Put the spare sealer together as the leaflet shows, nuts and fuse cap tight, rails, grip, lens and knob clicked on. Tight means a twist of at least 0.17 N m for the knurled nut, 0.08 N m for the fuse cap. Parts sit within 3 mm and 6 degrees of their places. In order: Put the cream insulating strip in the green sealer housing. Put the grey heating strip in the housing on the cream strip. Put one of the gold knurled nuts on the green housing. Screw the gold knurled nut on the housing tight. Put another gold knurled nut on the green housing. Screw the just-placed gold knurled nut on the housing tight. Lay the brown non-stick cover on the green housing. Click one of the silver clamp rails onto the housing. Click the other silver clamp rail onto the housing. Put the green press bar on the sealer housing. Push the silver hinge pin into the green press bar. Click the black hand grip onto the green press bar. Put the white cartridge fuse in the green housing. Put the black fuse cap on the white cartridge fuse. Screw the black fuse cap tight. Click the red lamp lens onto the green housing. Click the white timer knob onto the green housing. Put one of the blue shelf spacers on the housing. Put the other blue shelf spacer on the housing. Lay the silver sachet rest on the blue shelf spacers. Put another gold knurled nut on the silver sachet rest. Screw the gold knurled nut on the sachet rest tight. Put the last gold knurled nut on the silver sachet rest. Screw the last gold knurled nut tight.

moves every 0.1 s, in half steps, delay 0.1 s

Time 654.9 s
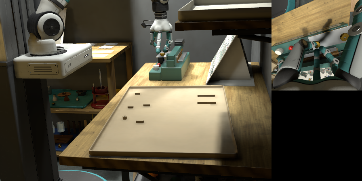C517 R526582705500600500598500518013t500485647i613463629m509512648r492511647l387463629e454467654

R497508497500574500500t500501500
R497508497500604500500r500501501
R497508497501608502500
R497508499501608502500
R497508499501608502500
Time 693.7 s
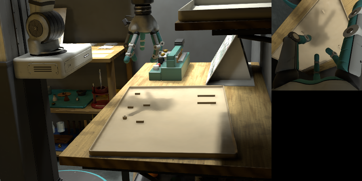C517 R503563578500600500597500475060t500462647i611464631m522531646r477531646l387463629e423448614

done
